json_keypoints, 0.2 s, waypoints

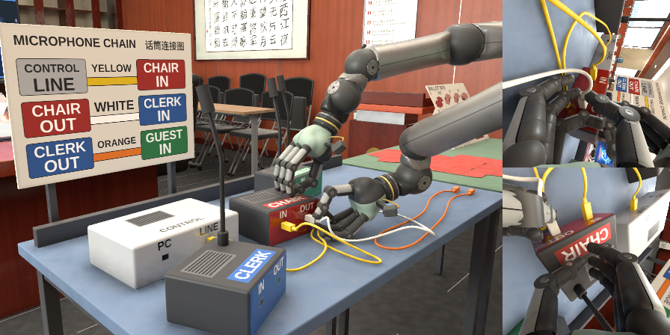R 801 29 876, 46 34 -82, 65 50 57, 3, tips 0 -11 144, 23 10 147, 0 10 147, -23 10 147. L 736 69 827, 85 43 -30, 27 13 95, 4, tips 0 7 139, 23 -26 147, 0 -16 148, -23 19 112. Base. Camera 729 959 1135, 16 -96 -22, -99 -16 0
{"right": {"points": [745.9, -12.3, 974.4, 793.7, 22.8, 869.5, 808.7, 34.5, 882.9], "thumb": [0.0, -11.0, 144.3], "index": [23.0, 9.9, 146.8], "middle": [0.0, 10.0, 146.8], "ring": [-23.0, 9.9, 146.8]}, "left": {"points": [634.0, 17.2, 863.4, 739.5, 70.2, 838.9, 732.8, 67.1, 815.6], "thumb": [0.0, 6.5, 139.1], "index": [23.0, -26.3, 146.6], "middle": [0.0, -15.5, 148.1], "ring": [-23.0, 19.3, 112.2]}, "base": [0.0, 0.0, 0.000]}

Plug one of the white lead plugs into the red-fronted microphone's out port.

{"right": {"points": [745.0, -12.0, 968.6, 788.3, 20.4, 860.1, 810.7, 37.9, 879.7], "thumb": [0.0, -21.4, 148.3], "index": [23.0, 10.2, 146.9], "middle": [0.0, 10.2, 146.9], "ring": [-23.0, 10.2, 146.9]}, "left": {"points": [638.9, 13.3, 865.2, 744.2, 65.6, 839.0, 738.8, 62.9, 819.8], "thumb": [0.0, 2.3, 140.6], "index": [23.0, -26.1, 146.5], "middle": [0.0, -5.7, 145.4], "ring": [-23.0, 19.0, 111.9]}, "base": [0.1, -0.1, 0.000]}
